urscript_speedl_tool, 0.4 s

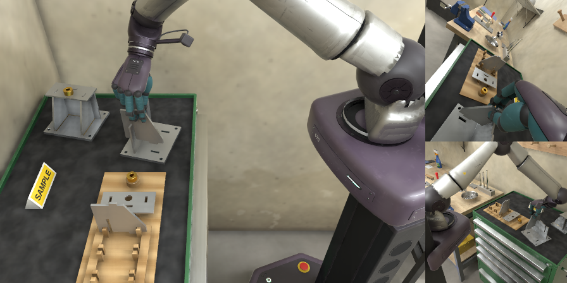R -171 595 716, -6 99 -9, -24 -11 -97, 0, tips 18 42 124, 27 55 126, 7 56 124, -10 43 56, -22 42 51. Base. Camera 720, 0 69 72, 100 0 0

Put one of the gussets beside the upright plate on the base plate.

speedl(in_tool([0.002, -0.003, 0.012, 0.00, 0.00, 0.04]), a=5)
rq_move(255)
set_thumb([0.000, 0.000, 0.000])
set_index([0.000, 0.000, 0.000])
set_middle([0.001, 0.003, 0.003])
set_ring([0.000, 0.000, 0.000])
set_little([0.000, 0.000, 0.000])
set_base([0.000, 0.000, 0.000])
